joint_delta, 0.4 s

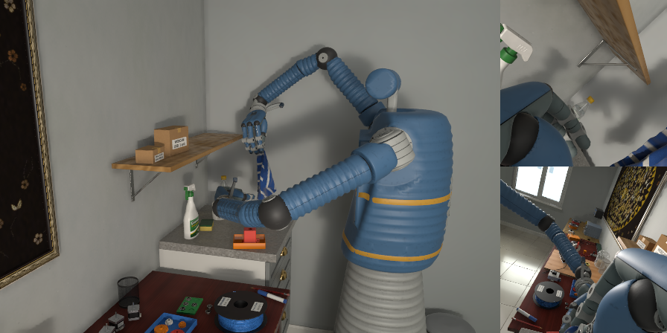R joints 144 9 -9 88 -133 77 71, 618 -232 1295, -19 23 -95, 19 96 20, 0, tips 26 66 199, 37 86 201, 7 82 200, -22 81 193. L joints 63 33 96 82 -21 -29 -14, 661 -92 1090, -45 -87 -21, -89 46 0, 57, tips 26 -33 198, 37 -116 199, 7 -116 199, -22 -117 193. Torso joints 408. Camera 128 1709 1637, 26 -94 -21, -96 -27 0

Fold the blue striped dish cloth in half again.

R459496524421444590477500t503529489i500480492m501491496r500500500 L492505502517500526498500t500500500i500500500m500500500r500500500
